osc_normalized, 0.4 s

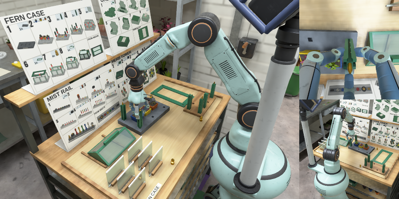R 484 100 120, -7 2 -100, 53 84 -1, 16, tips 0 -17 146, 15 10 146, -11 6 145. Base. Camera -25 793 810, 44 -69 -57, -84 -54 0

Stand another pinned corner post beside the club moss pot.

[-0.005, -0.004, -0.054, 0.000, 0.000, 0.000, 0.99, 0.000, 0.000, 0.000, 0.000, 0.000, 0.000, 0.000, 0.000, 0.000, 0.000, 0.000, 0.000]
